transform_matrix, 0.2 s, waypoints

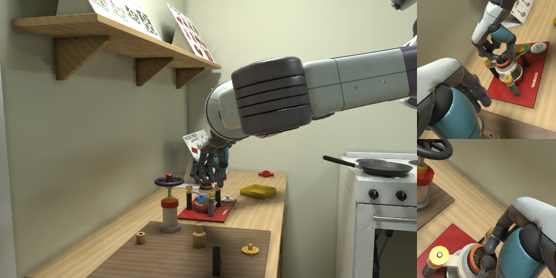R 784 -137 120, 0 0 -100, 96 27 0, 0, tips 25 43 134, 27 69 136, 9 56 79. L 677 48 189, 0 0 -100, -80 60 0, 49, tips 21 -23 153, 30 -93 155, 6 -93 154. Base. Camera 282 1089 457, 37 -92 -12, -93 -37 -1
right matrix: -0.270 0.963 0.000 0.784 0.963 0.270 -0.001 -0.137 -0.001 0.000 -1.000 0.120; gripper: 0.000; thumb: 0.025 0.043 0.134; index: 0.027 0.069 0.136; middle: 0.009 0.056 0.079
left matrix: -0.602 -0.798 -0.003 0.677 -0.798 0.602 -0.004 0.048 0.005 0.000 -1.000 0.189; gripper: 0.049; thumb: 0.021 -0.023 0.153; index: 0.030 -0.093 0.155; middle: 0.006 -0.093 0.154
base: 0.000 0.000 0.000

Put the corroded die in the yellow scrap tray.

right matrix: -0.270 0.963 0.000 0.784 0.963 0.270 0.000 -0.137 0.000 0.000 -1.000 0.126; thumb: 0.025 0.049 0.131; index: 0.028 0.064 0.133
left thumb: 0.022 -0.023 0.153; index: 0.030 -0.092 0.154; middle: 0.006 -0.092 0.154
